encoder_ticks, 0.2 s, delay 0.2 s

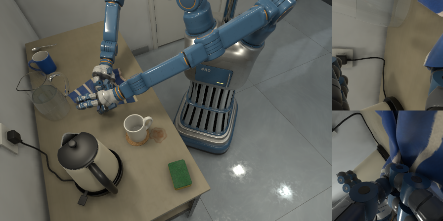R joints 94 65 55 104 77 20 43, 489 -453 862, 93 22 -28, -36 51 -78, 0, tips 0 0 113, 17 6 118, -19 6 118. L joints -30 104 34 28 -6 -1 -37, 601 -421 892, 54 -77 -34, -39 13 -91, 115, tips 0 71 116, 16 -71 117, -15 -71 117. Torso joints 167. Camera 951 52 1584, -51 -22 -83, -33 94 -4
3117,2787,2673,3231,2922,2280,2535,0,0,0,113,17,6,118,-19,6,118,1708,3237,2440,2365,1979,2038,1632,115,0,71,116,16,-71,117,-15,-71,117,167

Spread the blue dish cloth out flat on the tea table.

3129,2795,2691,3236,2900,2249,2399,0,0,6,109,16,0,115,-15,0,115,1695,3245,2425,2343,1988,2042,1644,115,0,72,116,16,-71,117,-15,-71,117,167
